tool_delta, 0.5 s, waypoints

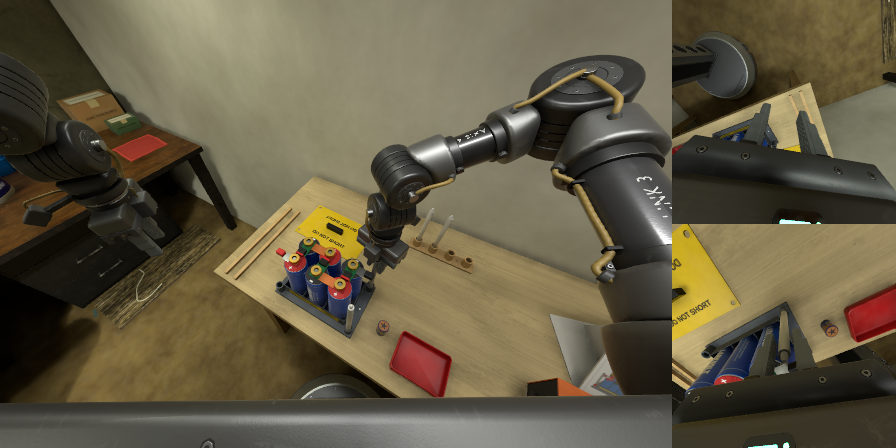R 105 515 298, 0 100 0, 70 0 -72, 24. L -374 377 272, 0 100 0, -39 0 92, 37. Base. Camera 675, 0 76 65, 100 0 0

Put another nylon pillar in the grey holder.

R569515435500500470500 L500500500
